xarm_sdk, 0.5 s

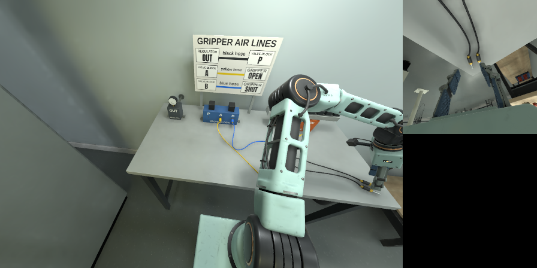R 328 -517 84, -20 -43 -88, 89 -45 1, 60. Base. Camera -1 146 608, 67 10 -74, 14 -99 0
arm.set_servo_cartesian([328.0, -516.8, 84.4, 179.0, 28.0, 62.8])
arm.set_gripper_position(367)
base.move(0.0, 0.0, 0.0)

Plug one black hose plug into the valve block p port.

arm.set_servo_cartesian([325.3, -522.3, 75.2, 178.3, 28.7, 62.0])
arm.set_gripper_position(145)
